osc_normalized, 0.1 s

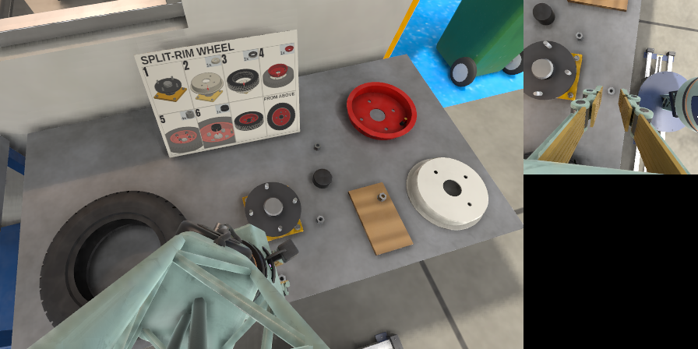R 481 -105 939, -8 -30 -95, -97 26 0, 34. Base. Camera 450 -39 1575, 35 -23 -91, -52 -85 1

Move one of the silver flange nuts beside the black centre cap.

[0.003, 0.000, -0.054, 0.000, 0.000, 0.000, 0.61, 0.000, 0.000, 0.000]
